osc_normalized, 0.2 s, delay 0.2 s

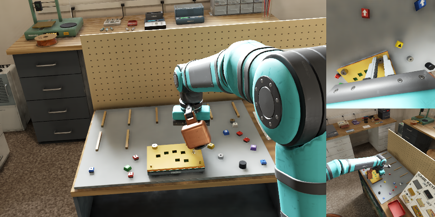R 760 -136 788, 0 0 -100, -51 -86 0, 17. Base. Camera -30 287 1412, 81 -34 -49, -42 -91 -6

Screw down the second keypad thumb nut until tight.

[0.000, 0.000, 0.000, -0.002, 0.005, -0.579, 0.75, 0.000, 0.000, 0.000]
